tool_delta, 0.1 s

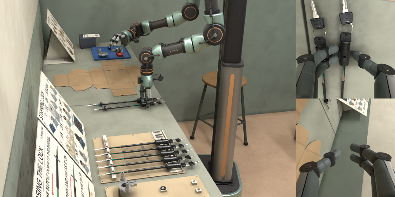R -182 606 2029, -53 21 -82, -1 -97 -24, 17, tips 0 -18 146, 12 16 147, -12 16 147. L -4 783 1705, 0 100 0, 27 0 -96, 27, tips 0 22 145, 12 -21 147, -12 -21 147. Base. Camera 804, 0 41 91, 100 -1 0

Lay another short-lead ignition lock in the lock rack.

R500500500t500500500i500500500m500500500 L500500501500500500501t500501501i500500500m500500500 B500500500
